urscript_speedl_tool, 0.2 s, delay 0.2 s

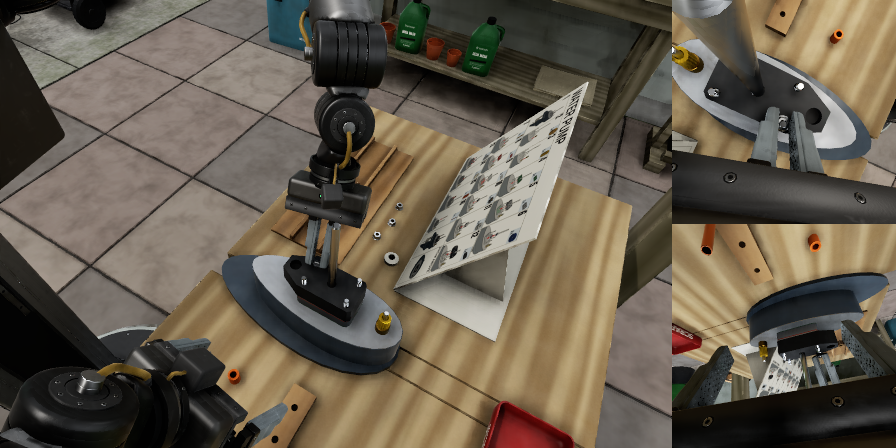R -87 477 160, 35 81 47, -80 0 60, 110. L 0 523 361, -13 90 -43, -96 0 29, 12. Base. Camera 1468, 4 77 63, 100 -5 0

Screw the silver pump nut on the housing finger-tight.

speedl(in_tool([0.000, 0.000, 0.000, 0.00, 0.00, 0.00]), a=5) # right
rq_move(1) # right
speedl(in_tool([0.000, 0.001, 0.000, -0.07, -0.01, 0.15]), a=5) # left
rq_move(255) # left
set_base([0.000, 0.000, 0.00])
